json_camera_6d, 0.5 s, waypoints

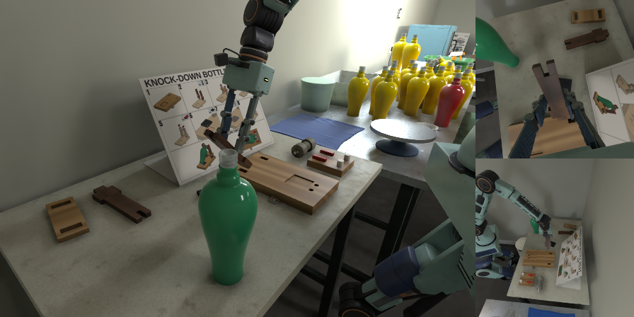R -15 -40 672, -25 95 20, -79 -32 53, 39. Base. Camera 420, 2 -89 -45
{"arm": {"position": [-0.015, -0.040, 0.672], "rotation": [-0.565, 0.024, -0.825, -0.786, -0.320, 0.529], "gripper": 0.039}, "base": [0.000, 0.000, 0.000]}

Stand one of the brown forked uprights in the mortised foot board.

{"arm": {"position": [0.065, -0.112, 0.784], "rotation": [-0.366, -0.487, -0.793, -0.773, -0.316, 0.550], "gripper": 0.029}, "base": [0.000, 0.000, 0.000]}
